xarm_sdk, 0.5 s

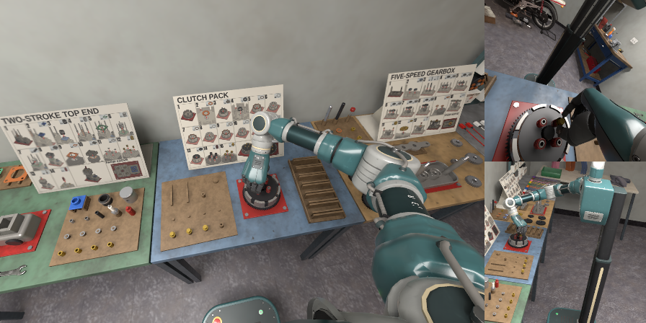R 467 -142 906, 1 -1 -100, -90 45 -1, 9, tips 15 30 124, 15 64 126, 7 44 74, -10 40 66, -22 39 60. Base. Head -11 53. Camera 127 -18 1526, 59 -11 -80, -19 -98 0
arm.set_servo_cartesian([466.7, -141.8, 906.1, -179.3, -0.1, -116.4])
arm.set_gripper_position(83)
arm.move_thumb(14.7, 29.6, 124.5)
arm.move_index(15.0, 64.2, 125.8)
arm.move_middle(6.6, 43.7, 73.6)
arm.move_ring(-9.9, 39.9, 65.9)
arm.move_little(-21.6, 38.7, 59.6)
base.move(0.0, 0.0, 0.0)
head.move(-11.0, 53.0)

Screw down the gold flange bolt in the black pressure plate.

arm.set_servo_cartesian([466.1, -141.3, 904.6, -179.5, 0.0, -118.1])
arm.set_gripper_position(10)
arm.move_thumb(14.8, 35.0, 124.5)
arm.move_index(16.1, 57.2, 125.8)
arm.move_middle(6.6, 43.8, 73.8)
arm.move_ring(-9.9, 39.9, 66.0)
arm.move_little(-21.4, 38.7, 59.7)
base.move(0.1, 0.0, 0.0)
